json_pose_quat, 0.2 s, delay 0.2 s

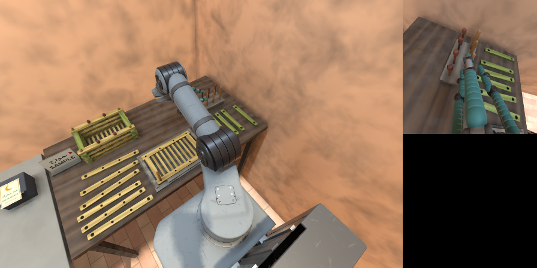R 650 -358 126, 7 -82 -57, -46 -53 71, 42. Base. Camera -1 126 861, 48 -35 -80, -59 -80 0
{"arm": {"position": [0.650, -0.358, 0.126], "rotation": [0.443, 0.864, -0.193, 0.139], "gripper": 0.042}, "base": [0.000, 0.000, 0.000]}

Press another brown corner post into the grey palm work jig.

{"arm": {"position": [0.653, -0.392, 0.102], "rotation": [0.442, 0.865, -0.193, 0.140]}}
